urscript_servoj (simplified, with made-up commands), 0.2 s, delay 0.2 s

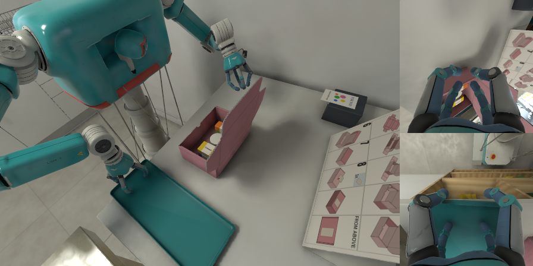R joints 46 69 -80 133 53 -72 34, 285 -281 16, 6 0 -100, 69 72 4, 85, tips 0 -49 123, 49 0 123, 0 49 123, -49 0 123. L joints 19 36 -20 129 32 -91 -92, 443 229 133, 55 -20 -81, 65 72 26, 26, tips 0 20 123, 20 0 123, 0 -20 123, -20 0 123. Torso joints 501. Base. Camera 720 -349 605, -45 47 -76, 80 59 -11
right: servoj([0.8036, 1.2072, -1.3958, 2.3251, 0.9182, -1.2519, 0.5910])
right: rq_move(83)
right: set_thumb([0.000, -0.049, 0.123])
right: set_index([0.049, 0.000, 0.123])
right: set_middle([0.000, 0.049, 0.123])
right: set_ring([-0.049, 0.000, 0.123])
left: servoj([0.3232, 0.6245, -0.3404, 2.2558, 0.5655, -1.5934, -1.6042])
left: rq_move(202)
left: set_thumb([0.000, 0.020, 0.123])
left: set_index([0.020, 0.000, 0.123])
left: set_middle([0.000, -0.020, 0.123])
left: set_ring([-0.020, 0.000, 0.123])
set_torso([0.501])
set_base([0.000, 0.000, 0.0000])

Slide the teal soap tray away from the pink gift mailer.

right: servoj([0.8310, 1.1880, -1.3799, 2.2671, 0.9516, -1.2449, 0.5533])
right: rq_move(82)
right: set_index([0.050, 0.000, 0.123])
right: set_middle([0.000, 0.050, 0.123])
right: set_ring([-0.050, 0.000, 0.123])
left: set_thumb([0.000, 0.019, 0.123])
set_base([0.000, 0.000, -0.0001])
